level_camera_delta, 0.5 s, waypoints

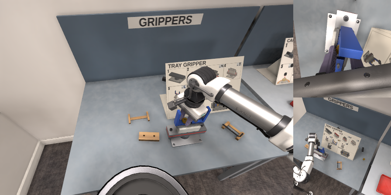R 164 483 312, -1 100 0, -54 -1 84, 26. Base. Camera 625, 0 74 68, 100 0 0

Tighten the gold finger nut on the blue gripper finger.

R502499499499588500496 B500500500
